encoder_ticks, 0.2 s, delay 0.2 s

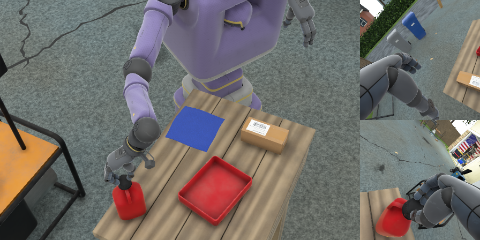R joints 71 51 -33 46 14 -103 87, 509 -688 982, 1 -1 -100, -38 -93 1, 22, tips 15 18 105, 26 56 105, 7 56 105. L joints 121 7 -82 92 77 -96 83, 480 -31 1192, 0 0 -100, -100 0 0, 83, tips 17 11 104, 26 -92 107, 7 -92 107. Torso joints 327. Camera 1290 -881 2112, -58 30 -75, 52 85 -6
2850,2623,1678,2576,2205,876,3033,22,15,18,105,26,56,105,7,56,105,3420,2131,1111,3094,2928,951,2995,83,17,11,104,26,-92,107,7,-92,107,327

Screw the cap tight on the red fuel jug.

3004,2499,1640,2242,2123,943,3121,7,18,41,98,26,40,99,7,48,104,3421,2127,1111,3087,2928,951,2991,83,17,11,104,26,-92,107,7,-92,107,327
